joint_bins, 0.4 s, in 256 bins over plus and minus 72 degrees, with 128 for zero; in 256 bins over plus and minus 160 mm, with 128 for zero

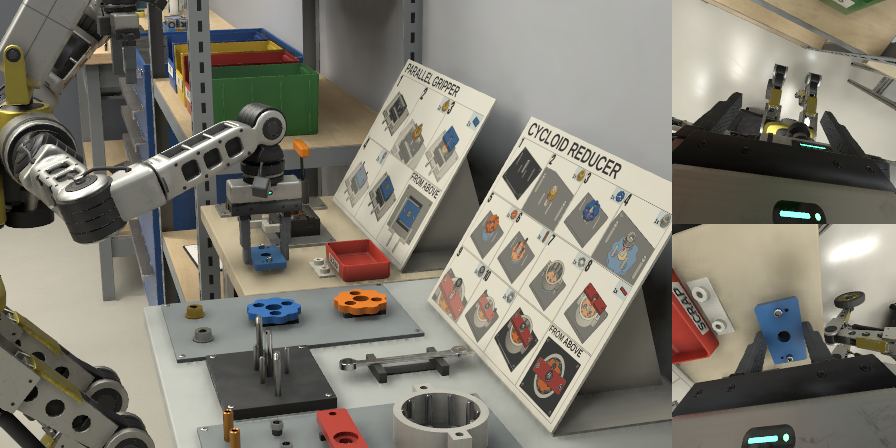R joints 139 91 -120 102 -87 108 -70, 339 -484 19, 0 0 -100, -99 14 0, 49. L joints 128 33 -68 107 138 -115 92, 255 114 224, 0 0 -100, 0 -100 0, 110. Torso joints 238. Base. Camera -194 -2085 584, 36 89 -29, 92 -38 -1

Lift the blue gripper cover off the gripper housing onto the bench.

127 128 128 128 128 127 128 91 128 128 128 128 128 128 128 255 128 128 128 128
